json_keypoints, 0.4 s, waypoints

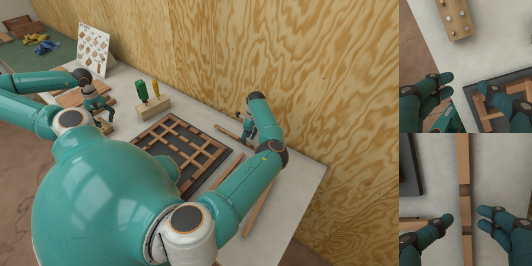R 599 -77 45, 0 0 -100, 100 1 0, 34, tips 0 -26 145, 12 25 146, -12 25 146. L 193 466 141, 0 -1 -100, 93 -37 0, 33, tips 0 26 145, 12 -25 146, -12 -25 147. Base. Camera -32 -346 794, 50 46 -73, 65 -76 -3
{"right": {"points": [599.4, -77.0, 165.2, 572.2, -76.9, 45.3, 625.7, -76.6, 45.1], "thumb": [0.0, -25.8, 145.2], "index": [11.5, 24.8, 146.3], "middle": [-11.5, 25.0, 146.5]}, "left": {"points": [193.1, 467.0, 261.3, 217.7, 456.5, 141.3, 167.9, 476.0, 141.3], "thumb": [0.0, 25.7, 145.5], "index": [11.5, -24.8, 146.2], "middle": [-11.5, -24.8, 146.7]}, "base": [0.0, 0.0, 0.000]}

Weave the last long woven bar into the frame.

{"right": {"points": [599.2, -76.6, 143.5, 577.4, -76.5, 23.6, 620.1, -76.2, 23.4], "thumb": [0.0, -20.0, 145.2], "index": [11.5, 19.2, 146.3], "middle": [-11.5, 18.1, 146.5]}, "left": {"points": [193.1, 466.9, 261.4, 217.9, 456.4, 141.4, 167.8, 476.0, 141.5], "thumb": [0.0, 25.9, 145.5], "index": [11.5, -24.8, 146.0], "middle": [-11.5, -24.7, 145.9]}}
